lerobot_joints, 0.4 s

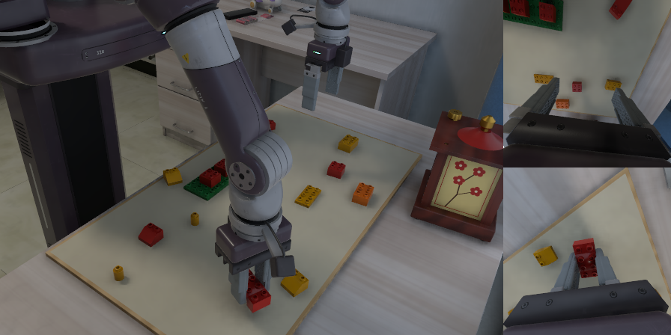R joints -1 64 22 60 1 34 -158, 547 -182 54, 0 1 -100, -37 -93 -1, 31. L joints 10 31 23 106 0 20 -10, 414 251 169, 0 0 -100, 0 100 0, 94. Torso joints 751. Base. Camera 791 -567 583, -46 69 -57, 81 58 5
{"right_j1.pos": -0.6, "right_j2.pos": 63.5, "right_j3.pos": 22.2, "right_j4.pos": 60.0, "right_j5.pos": 0.6, "right_j6.pos": 34.1, "right_j7.pos": -158.2, "right_grip.pos": 33, "left_j1.pos": 9.9, "left_j2.pos": 31.3, "left_j3.pos": 22.8, "left_j4.pos": 105.8, "left_j5.pos": 0.1, "left_j6.pos": 20.2, "left_j7.pos": -10.0, "left_grip.pos": 100, "t1.pos": 751.4, "forward.pos": 0.0, "left.pos": 0.0, "turn_left.pos": 0.0}

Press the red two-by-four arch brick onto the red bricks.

{"right_j1.pos": -4.9, "right_j2.pos": 53.5, "right_j3.pos": 26.5, "right_j4.pos": 69.7, "right_j5.pos": 0.9, "right_j6.pos": 30.3, "right_j7.pos": -145.5, "right_grip.pos": 0, "left_j1.pos": 9.9, "left_j2.pos": 31.2, "left_j3.pos": 22.8, "left_j4.pos": 105.8, "left_j5.pos": 0.1, "left_j6.pos": 20.2, "left_j7.pos": -10.0, "left_grip.pos": 100, "t1.pos": 751.4, "forward.pos": 0.0, "left.pos": 0.0, "turn_left.pos": 0.0}
